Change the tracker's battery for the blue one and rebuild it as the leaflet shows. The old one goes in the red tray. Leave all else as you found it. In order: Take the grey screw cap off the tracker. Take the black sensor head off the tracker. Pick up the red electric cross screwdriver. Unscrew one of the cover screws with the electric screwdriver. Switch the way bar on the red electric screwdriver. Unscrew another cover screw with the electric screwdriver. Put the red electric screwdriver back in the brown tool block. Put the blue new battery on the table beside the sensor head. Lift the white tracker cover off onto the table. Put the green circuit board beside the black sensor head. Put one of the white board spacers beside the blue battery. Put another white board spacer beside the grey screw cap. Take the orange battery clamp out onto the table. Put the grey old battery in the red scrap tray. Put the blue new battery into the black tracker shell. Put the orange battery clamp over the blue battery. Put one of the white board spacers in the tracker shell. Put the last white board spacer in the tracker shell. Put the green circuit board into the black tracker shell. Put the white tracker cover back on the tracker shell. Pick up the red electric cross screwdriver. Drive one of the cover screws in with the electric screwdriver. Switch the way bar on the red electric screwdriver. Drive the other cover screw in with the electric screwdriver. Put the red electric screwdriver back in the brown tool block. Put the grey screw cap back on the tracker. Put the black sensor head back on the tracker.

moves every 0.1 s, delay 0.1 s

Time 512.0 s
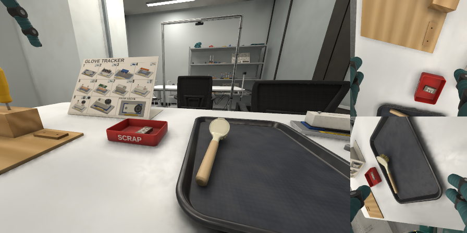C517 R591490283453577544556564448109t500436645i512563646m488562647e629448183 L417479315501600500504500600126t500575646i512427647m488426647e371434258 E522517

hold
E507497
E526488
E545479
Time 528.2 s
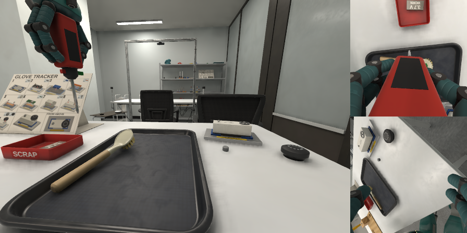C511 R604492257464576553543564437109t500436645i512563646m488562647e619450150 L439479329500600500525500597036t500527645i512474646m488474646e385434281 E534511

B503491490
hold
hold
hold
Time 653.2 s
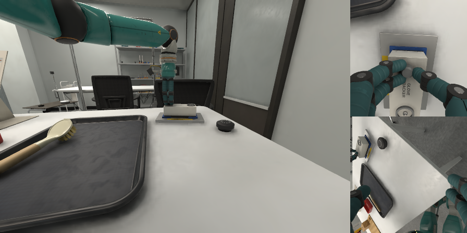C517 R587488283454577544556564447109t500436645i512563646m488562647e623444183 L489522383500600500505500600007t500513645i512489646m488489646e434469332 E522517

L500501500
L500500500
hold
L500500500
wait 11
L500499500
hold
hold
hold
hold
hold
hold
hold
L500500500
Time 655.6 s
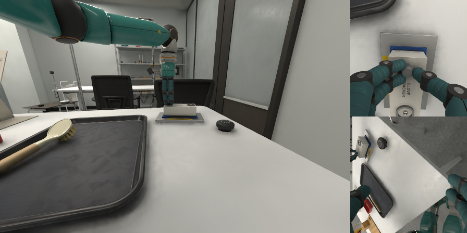C518 R587488283454577544556564447109t500436645i512563646m488562647e623444183 L489522382500600500505500600009t500514645i512488647m488488647e434468332 E522517

L500501500t500491497i500507498m500507498
Lt500497499i500502499m500502499
Lt500501500i500499500m500499500
Lt500502500i500498500m500498500
Lt500503500i500497500m500497500
Lt500504500i500496500m500496500
Lt500510500i500488500m500488500
Lt500507500i500490500m500490500
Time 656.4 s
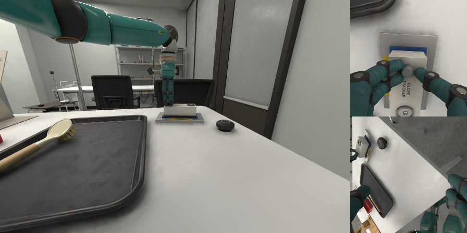C518 R587488283454577544556564447109t500436645i512563646m488562647e623444183 L489522382500600500505500600020t500520645i512482647m488483647e434468332 E522517

Lt500505500i500494500m500493500
hold
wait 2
L500495500
L500489499
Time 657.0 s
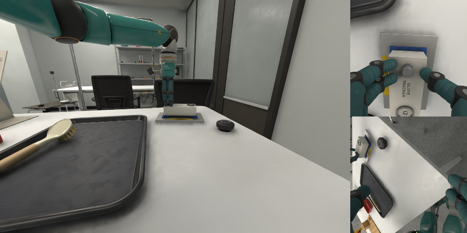C518 R587488283454577544556564447109t500436645i512563646m488562647e623444183 L489522382500600500505500600031t500524645i512476647m488476647e434468332 E522517

L503482498
L507480495t500504500i500497500m500497500
L517484488
L525491482i500496500m500496500
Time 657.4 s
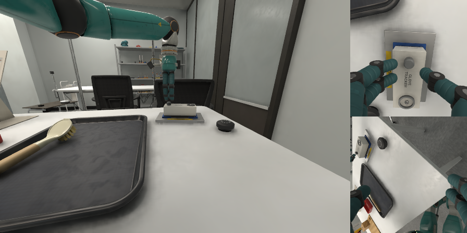C518 R587488283454577544556564447109t500436645i512563646m488562647e623444183 L491515381500600500505500600034t500526645i512475647m488475647e436465332 E522517

L530494479t500505500i500495500m500495500
L531496477t500504500
L531498476t500507500i500493500m500493500
L532499477t500503500i500496500m500496500
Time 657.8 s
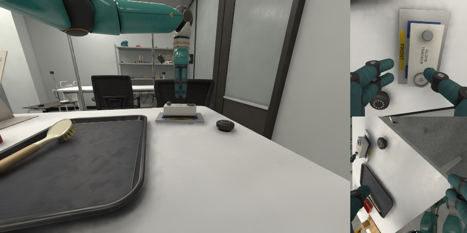C518 R587488283454577544556564447109t500436645i512563646m488562647e623444183 L504512371500600500505500600044t500531645i512470647m488470647e442465332 E522517

L533501480t500507500i500492500m500493500
L533505482t500503500i500496500m500496500
L533508484t500508500i500492500m500492500
L533509484t500504500i500497500m500496500
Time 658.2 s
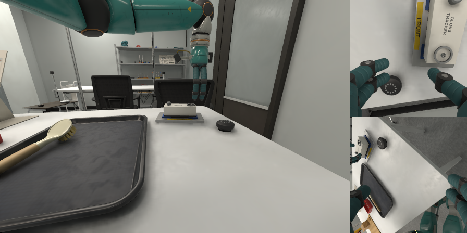C518 R587488283454577544556564447109t500436645i512563646m488562647e623444183 L518513362500600500505500600056t500537645i512464647m488464647e452466331 E522517

L533509484t500509500i500491500m500491500
L533509484t500504500i500496500m500496500
L529512485t500508500i500492500m500492500
L523516488
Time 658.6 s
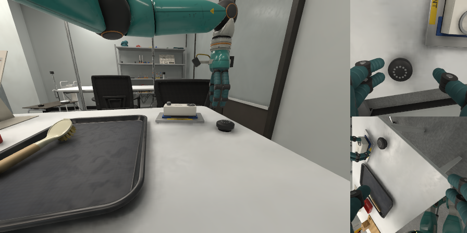C518 R587488283454577544556564447109t500436645i512563646m488562647e623444183 L532517355500600500505500600071t500545645i512457647m488456647e464467328 E522517

L513520493
L505521497
L501516499
L500508500
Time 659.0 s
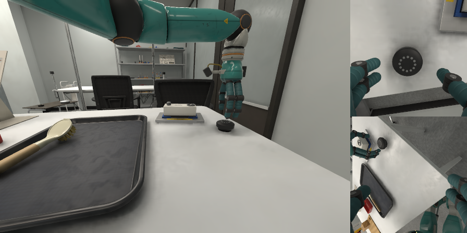C518 R587488283454577544556564447109t500436645i512563646m488562647e623444183 L537526353500600500505500600081t500550645i512452647m488452647e467471327 E522517

hold
L499501500
hold
hold
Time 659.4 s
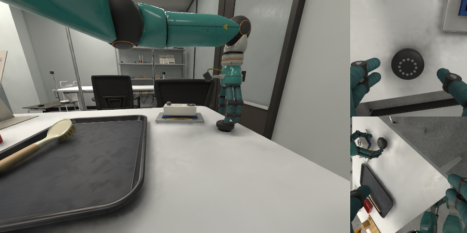C518 R587488283454577544556564447109t500436645i512563646m488562647e623444183 L537527353500600500505500600081t500550645i512452647m488452647e467472327 E522517

L500502500t500499500m500501500
L500504500t500498500m500499500
L500507501t500494500i500502500m500502500
L500509501t500498500
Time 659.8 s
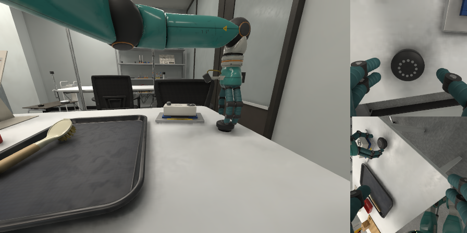C518 R587488283454577544556564447109t500436645i512563646m488562647e623444183 L537529353500600500505500600078t500547645i512452647m488452647e467473327 E522517

L500511501t500498500
L500511501i500502500m500502500
L500510500
L500508499t500495500i500505500m500505500
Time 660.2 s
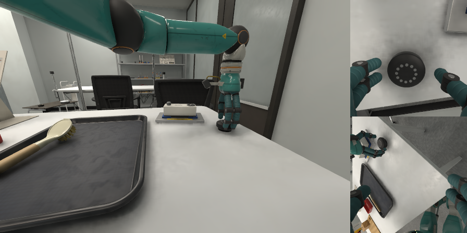C518 R587488283454577544556564447109t500436645i512563646m488562647e623444183 L537533353500600500506500600075t500546645i512454647m488454647e467475327 E522517

L500505500t500500501i500501500m500501500
L500503500t500494500i500505500m500505500
Lt500501500i500500499m500500499
hold
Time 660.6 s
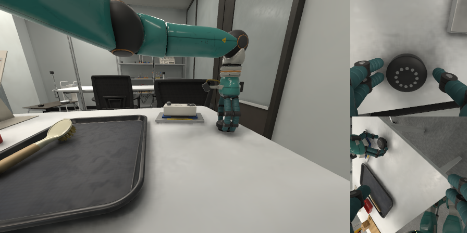C518 R587488283454577544556564447109t500436645i512563646m488562647e623444183 L537535353500600500505500600069t500543646i512457646m488457646e467476326 E522517

Li500498500m500499500
hold
Lt500501500
L501499499
L502498498t500496500i500504500m500504500
Lt500488500i500512500m500512500
Li500512500m500512500
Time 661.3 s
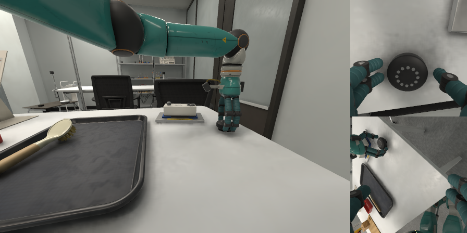C518 R587488283454577544556564447109t500436645i512563646m488562647e623444183 L537534352500600500505500600067t500542646i512458647m488458647e467476326 E522517

Lt500488500i500512500m500512500
Lt500496500i500503500m500503500
Lt500494498i500503499m500504499
Lt500488497i500507498m500508498
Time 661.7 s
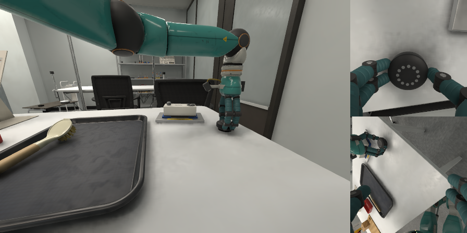C518 R587488283454577544556564447109t500436645i512563646m488562647e623444183 L537534352500600500505500600051t500534646i512467647m488466647e467476326 E522517

Lt500484495i500511497m500512497
Lt500486497
Lt500484496i500512498m500514497
hold
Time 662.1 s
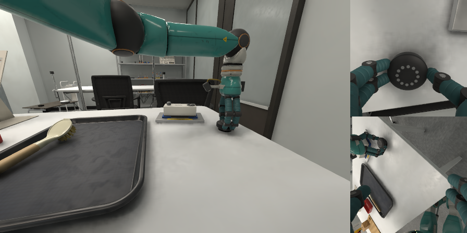C518 R587488283454577544556564447109t500436645i512563646m488562647e623444183 L537534352500600500505500600049t500533645i512467646m488467647e467476326 E522517

hold
L500495500
L499489500
L499482501
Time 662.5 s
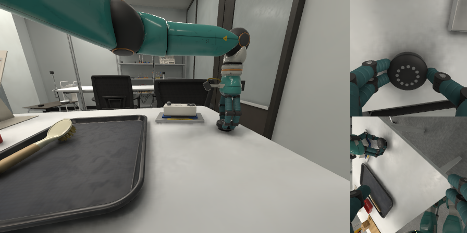C518 R587488283453577544556564447109t500436645i512563646m488562647e623444183 L537532352500600500505500600048t500533645i512467646m488467647e467475327 E522517

L497477503
L493474508
L488474512
L484477516
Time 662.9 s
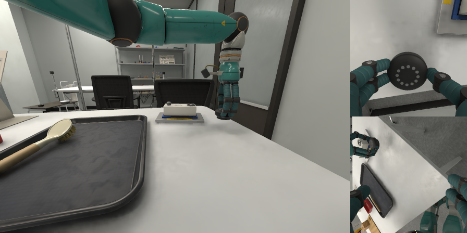C518 R587488283453577544556564447109t500436645i512563646m488562647e623444183 L534522356500600500505500600048t500533645i512467646m488467647e465469328 E522517

L481481520
L478485522
L477488523
L477492524
